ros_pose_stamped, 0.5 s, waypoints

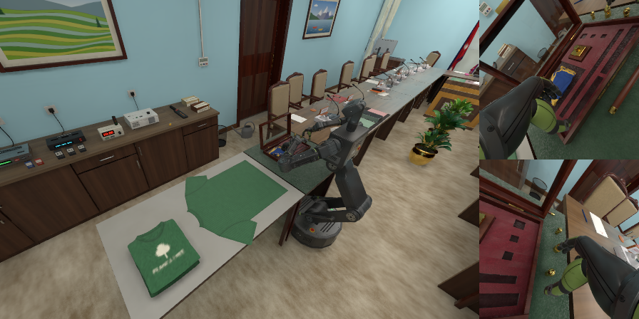R 458 -263 73, 1 0 -100, 94 -34 1, 85, tips 15 -3 125, 24 97 125, 6 97 125, -10 40 66, -22 39 59. L 395 134 104, 0 -1 -100, -91 42 0, 56, tips 15 -11 124, 21 -83 125, 4 -82 125, -12 -83 122, -28 -85 109. Base. Camera -379 1450 1147, 57 -54 -62, -66 -75 4
right_pose: {position: {x: 0.4576, y: -0.2632, z: 0.0733}, orientation: {x: 0.818, y: 0.576, z: 0.005, w: 0.001}}
right_gripper: {position: 0.0854}
right_thumb: {thumb_x: 0.0150, thumb_y: -0.0032, thumb_z: 0.1245}
right_index: {index_x: 0.0239, index_y: 0.0972, index_z: 0.1255}
right_middle: {middle_x: 0.0062, middle_y: 0.0972, middle_z: 0.1255}
right_ring: {ring_x: -0.0098, ring_y: 0.0402, ring_z: 0.0659}
right_little: {little_x: -0.0217, little_y: 0.0394, little_z: 0.0591}
left_pose: {position: {x: 0.3948, y: 0.1345, z: 0.1043}, orientation: {x: 0.540, y: -0.841, z: 0.002, w: 0.001}}
left_gripper: {position: 0.0560}
left_thumb: {thumb_x: 0.0154, thumb_y: -0.0113, thumb_z: 0.1241}
left_index: {index_x: 0.0208, index_y: -0.0825, index_z: 0.1251}
left_middle: {middle_x: 0.0039, middle_y: -0.0821, middle_z: 0.1253}
left_ring: {ring_x: -0.0122, ring_y: -0.0828, ring_z: 0.1219}
left_little: {little_x: -0.0279, little_y: -0.0851, little_z: 0.1093}
base: {forward: 0.0000, left: 0.0000, turn_left: 0.000}

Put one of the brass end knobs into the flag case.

right_pose: {position: {x: 0.4526, y: -0.2728, z: 0.0688}, orientation: {x: 0.818, y: 0.576, z: 0.003, w: 0.001}}
right_gripper: {position: 0.0793}
right_thumb: {thumb_x: 0.0149, thumb_y: 0.0023, thumb_z: 0.1245}
right_index: {index_x: 0.0239, index_y: 0.0913, index_z: 0.1255}
right_middle: {middle_x: 0.0062, middle_y: 0.0913, middle_z: 0.1255}
right_ring: {ring_x: -0.0098, ring_y: 0.0403, ring_z: 0.0657}
right_little: {little_x: -0.0215, little_y: 0.0395, little_z: 0.0591}
left_pose: {position: {x: 0.3951, y: 0.1348, z: 0.1042}, orientation: {x: 0.540, y: -0.841, z: 0.002, w: 0.001}}
left_gripper: {position: 0.0557}
left_thumb: {thumb_x: 0.0155, thumb_y: -0.0114, thumb_z: 0.1241}
left_index: {index_x: 0.0208, index_y: -0.0827, index_z: 0.1251}
left_middle: {middle_x: 0.0039, middle_y: -0.0826, middle_z: 0.1253}
left_ring: {ring_x: -0.0122, ring_y: -0.0830, ring_z: 0.1219}
left_little: {little_x: -0.0277, little_y: -0.0854, little_z: 0.1089}
